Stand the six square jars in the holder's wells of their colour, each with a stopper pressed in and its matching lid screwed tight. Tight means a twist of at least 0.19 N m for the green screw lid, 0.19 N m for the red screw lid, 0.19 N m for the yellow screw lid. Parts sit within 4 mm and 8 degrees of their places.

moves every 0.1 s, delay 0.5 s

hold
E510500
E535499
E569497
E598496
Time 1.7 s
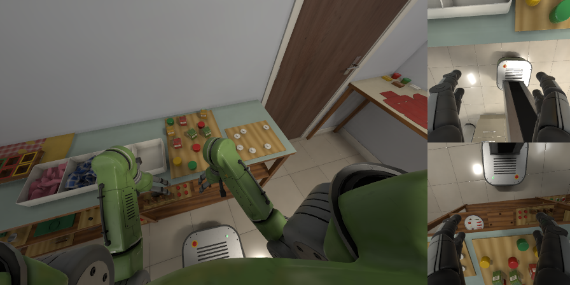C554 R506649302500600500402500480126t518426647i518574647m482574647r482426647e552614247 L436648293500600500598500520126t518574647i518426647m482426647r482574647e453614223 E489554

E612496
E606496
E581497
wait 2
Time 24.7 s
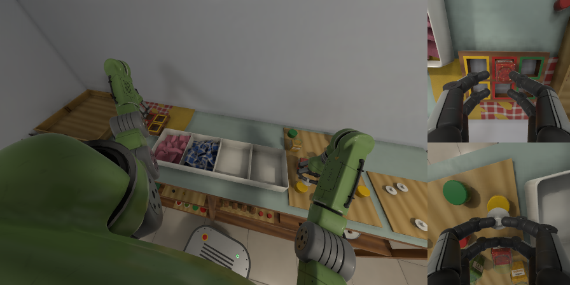C553 R605650313500600500410500543008t518488630i518512631m482506628r482494628e569612249 L404635402497600501403497523038t518527646i518473646m482474646r482527646e434591331 E526553

L565499499500503499500
L564499499
L564499499500502500500
L564499500500502500500
L564500500500502499500
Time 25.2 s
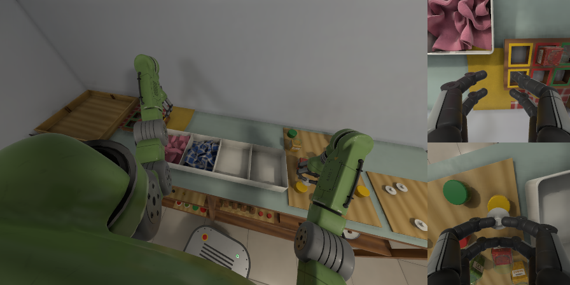C553 R605651313500600500410500543008t518488630i518512631m482506628r482494628e569613249 L437634402497600502404496526041t518529646i518471647m482471647r482529647e451596329 E526553

Rt500506497i500488492 L563499499501502499500
L563498499501502500500
L563498499501502500500
L563499500501502499500
L561501500501502499500
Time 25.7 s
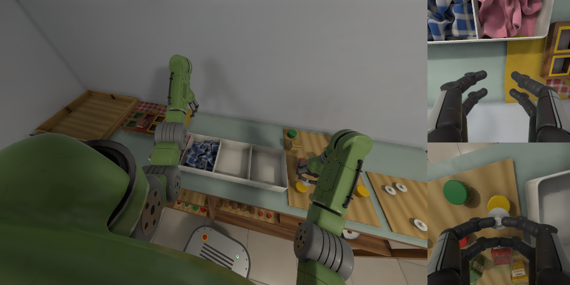C553 R604651313500600500410500543008t518488630i518512631m482506628r482494628e568613249 L472635403497600502405496530041t518529647i518471646m482471647r482529647e468598329 E526553

L556503499501502499500
L540507499501502499500
L523509499
L509505499
L501501499
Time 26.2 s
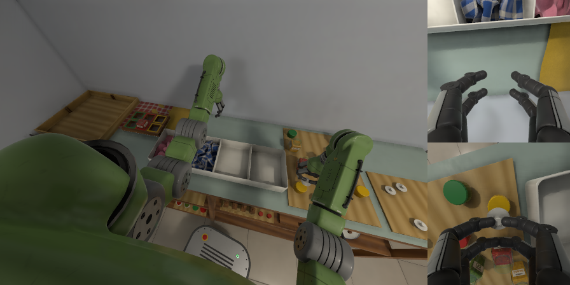C553 R604651313500600500410500543008t518488631i518512630m482506628r482494628e568613249 L506635404496600503406496533041t518529647i518471646m482471647r482529647e485596331 E526553

L498499499501500500500
hold
hold
hold
L499499498
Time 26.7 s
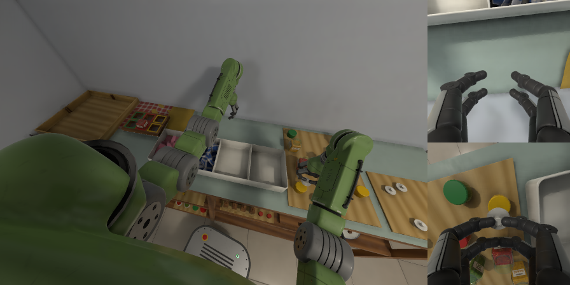C553 R604651313500600500410500543008t518488631i518512630m482506628r482494628e568613249 L519638404497600504406496535041t518529647i518471646m482471647r482529647e492595332 E526553

B501498500
B503493498
B505485496
B508476494
B512469492
B515462490
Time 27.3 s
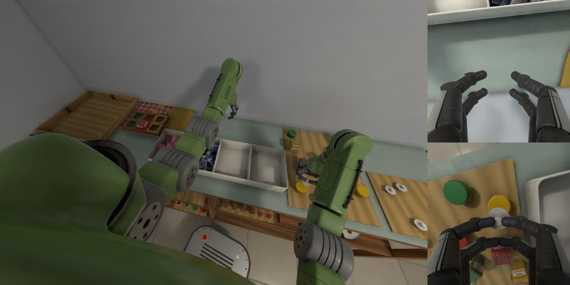C553 R604651313500600500410500543008t518488631i518512630m482506628r482494628e569613249 L519638404497600505406495535041t518529647i518471646m482471647r482529647e492595332 E526553

B516455488
B518449487
B520445486
B521441484
B522438483
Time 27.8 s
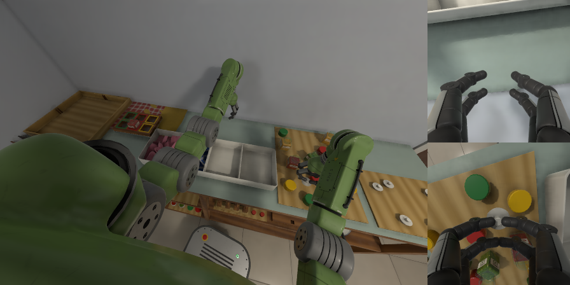C553 R605651313500600500410500543008t518488631i518512630m482506628r482494628e569613249 L519638404497600505406496535041t518529647i518471646m482471647r482529647e493595332 E526553

B523436483
B524434483
B524434483
B523435483
B523437483
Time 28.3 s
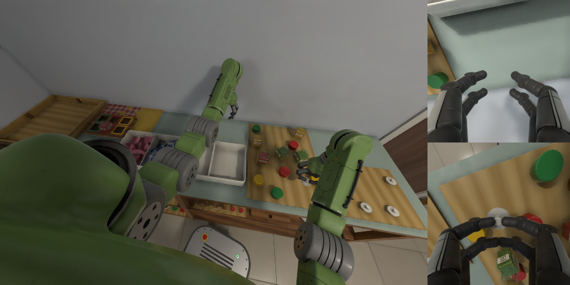C553 R605651313500600500410500543008t518488631i518512630m482506628r482494628e569613249 L519638404497600505406496535041t518529647i518471646m482471647r482529647e492595332 E526553

B522440484
B520444485
B518449487
B517454488
B515460489
